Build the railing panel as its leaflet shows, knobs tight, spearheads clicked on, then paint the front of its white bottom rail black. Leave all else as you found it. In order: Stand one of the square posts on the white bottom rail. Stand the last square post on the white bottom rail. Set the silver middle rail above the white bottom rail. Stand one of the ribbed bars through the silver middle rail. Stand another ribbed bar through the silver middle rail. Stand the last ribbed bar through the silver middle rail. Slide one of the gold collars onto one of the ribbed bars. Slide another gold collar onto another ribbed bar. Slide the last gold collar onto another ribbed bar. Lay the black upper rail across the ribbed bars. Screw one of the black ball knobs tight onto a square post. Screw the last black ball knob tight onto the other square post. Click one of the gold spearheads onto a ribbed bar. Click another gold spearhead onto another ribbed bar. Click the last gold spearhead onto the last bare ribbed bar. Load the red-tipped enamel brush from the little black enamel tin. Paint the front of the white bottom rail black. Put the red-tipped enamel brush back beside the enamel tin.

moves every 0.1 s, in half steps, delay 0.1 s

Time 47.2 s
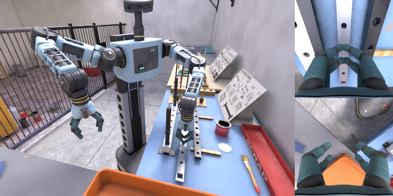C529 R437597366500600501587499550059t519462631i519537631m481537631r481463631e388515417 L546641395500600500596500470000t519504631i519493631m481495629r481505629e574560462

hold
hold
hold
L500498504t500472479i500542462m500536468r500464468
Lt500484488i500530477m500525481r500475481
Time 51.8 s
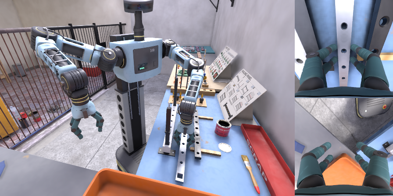C529 R437597366500600501587499550059t519462631i519537631m481537631r481463631e388515417 L546647395500600500596500470029t519522631i519477631m481477631r481523631e571564462

Lt500495500i500505500m500505500r500495500
Lt500495500i500505500m500505500r500495500
Lt500495500i500505500m500505500r500495500
Lt500495500i500505500m500505500r500495500
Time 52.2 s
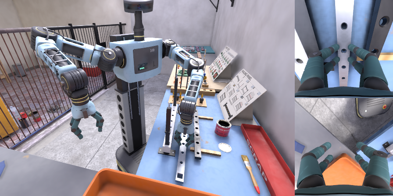C529 R437597366500600501587499550059t519462631i519537631m481537631r481463631e388515417 L546647395500600500596500470017t519516631i519483631m481483631r481517631e571564462

Lt500495500i500505500m500505500r500495500
Lt500495500i500505500m500505500r500495500
Lt500495500i500505500m500505500r500495500
Lt500495500i500505500m500505500r500495500
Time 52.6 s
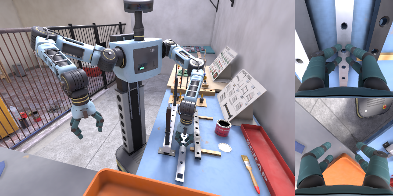C529 R437597366500600501587499550059t519462631i519537631m481537631r481463631e388515417 L546647395500600500596500470005t519510631i519488631m481488631r481512631e571564462

Lt500496500i500505500m500505500r500495500
Lt500499500i500501500m500501500r500499500
L501490503t500491496i500514494m500513494r500486494
L501472503t500480488i500529481m500529481r500471481
